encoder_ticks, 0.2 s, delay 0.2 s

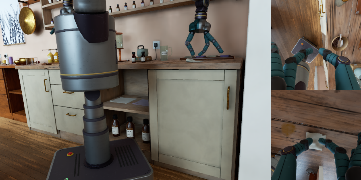R joints -24 71 -19 65 4 55 50, 789 61 969, -8 5 -100, 82 -57 -9, 23, tips 0 -28 232, 37 164 206, 0 24 235, -37 164 207. L joints -6 15 -129 133 34 44 74, -119 602 1176, 0 1 -100, 79 61 0, 22, tips 0 27 232, 37 -160 210, 0 -24 234, -37 -164 207. Torso joints 241. Camera -14 -1203 992, 24 95 -20, 97 -25 -5
1770,2851,1828,2787,2090,2676,2613,23,0,-28,232,37,164,206,0,24,235,-37,164,207,1977,2222,578,3557,2430,2548,2884,22,0,27,232,37,-160,210,0,-24,234,-37,-164,207,241

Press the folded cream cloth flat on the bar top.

1792,2867,1846,2740,2092,2712,2578,15,0,-23,232,37,165,206,0,20,235,-37,165,207,1977,2223,578,3557,2430,2547,2884,22,0,26,232,37,-165,205,0,-23,234,-37,-163,207,241
